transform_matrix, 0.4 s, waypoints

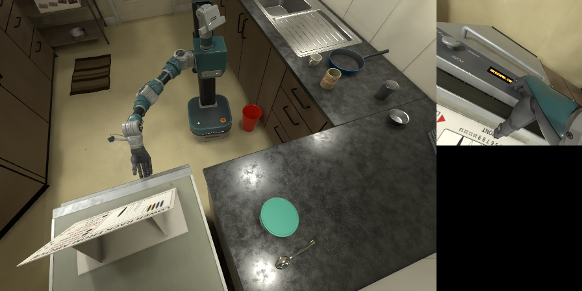R 801 -420 829, 99 5 -15, -15 -1 -99, 96, tips 15 -12 123, 21 105 124, 5 107 125, -12 107 121, -28 103 103. Base. Camera 1182 -109 1729, -47 8 -88, 15 99 1
matrix: 0.046 -0.148 0.988 0.801 -0.999 -0.009 0.046 -0.420 0.003 -0.989 -0.149 0.829; gripper: 0.096; thumb: 0.015 -0.012 0.123; index: 0.021 0.105 0.124; middle: 0.005 0.107 0.125; ring: -0.012 0.107 0.121; little: -0.028 0.103 0.103
base: 0.000 0.000 0.000

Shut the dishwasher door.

matrix: 0.010 -0.123 0.992 0.828 -1.000 -0.001 0.010 -0.415 -0.001 -0.992 -0.123 0.834; middle: 0.004 0.099 0.126; little: -0.028 0.104 0.103
